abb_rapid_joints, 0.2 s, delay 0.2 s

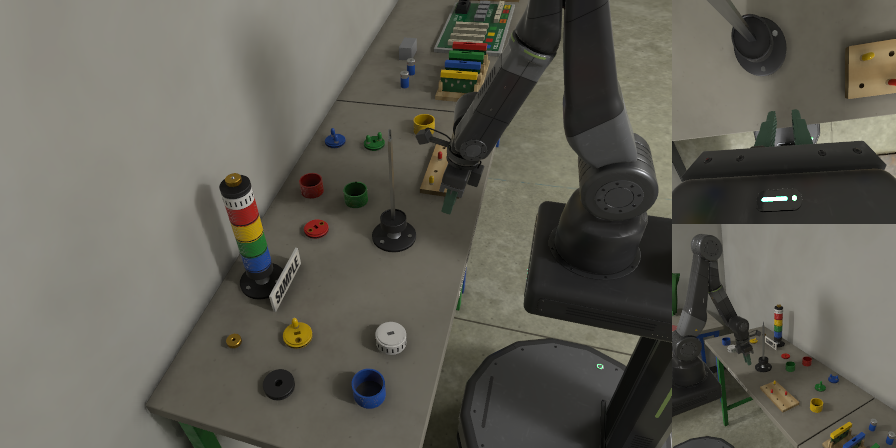R joints -5 27 130 -4 13 11, 351 -44 97, 18 0 -98, -5 -100 -1, 22. Torso joints 520. Base. Camera 200 856 911, 31 -66 -69, -94 -33 -10
MoveAbsJ [-4.7,26.7,130.3,-3.8,12.9,11.2], vmax, fine, tool0;
g_MoveTo 21.8;
Set_torso [519.7];
Set_base [0.0,0.0,0.0];

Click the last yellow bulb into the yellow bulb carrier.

MoveAbsJ [10.0,30.9,122.0,-1.2,16.9,4.6], vmax, fine, tool0;
g_MoveTo 25.8;
Set_base [0.1,0.1,0.0];
